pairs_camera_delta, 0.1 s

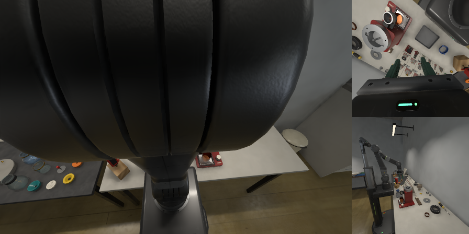R 39 39 618, 5 59 81, -71 59 -38, 55. Base. Camera 816, 0 -69 -72

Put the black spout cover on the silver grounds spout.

position x=-45 y=-15 z=+10 rotation rx=-1.5 ry=-4.5 rz=-6.1 | base forward=+0 left=+0 turn_left=+0.0
